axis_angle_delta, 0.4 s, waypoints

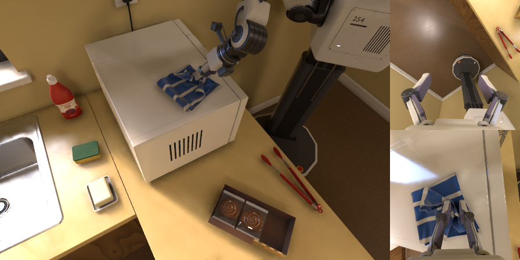R 478 -529 306, -15 -53 -84, -65 69 -32, 18. L 564 247 400, 0 0 -100, 0 -100 0, 96. Camera 1034 -418 844, -54 -12 -84, -27 96 4

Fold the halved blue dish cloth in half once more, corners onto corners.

right position: -1.7 1.4 4.6; rotation: 0.72 0.69 0.08 8.1; gripper: 2.9
left position: 0.0 0.0 0.0; rotation: -0.56 -0.83 0.04 0.1
